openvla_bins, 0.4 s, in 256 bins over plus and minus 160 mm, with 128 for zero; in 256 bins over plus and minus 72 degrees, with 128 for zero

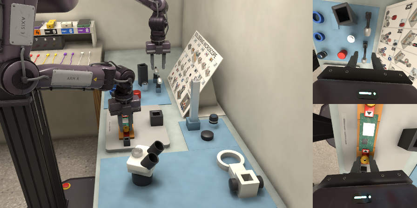R -115 89 1080, 0 88 48, 95 -15 27, 25. L 8 -180 1374, 1 87 49, 99 -7 12, 40. Base. Camera 655, -1 -87 -49

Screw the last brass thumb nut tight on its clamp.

128 128 128 128 181 158 42 128 128 128 128 128 128 94 128 128 128
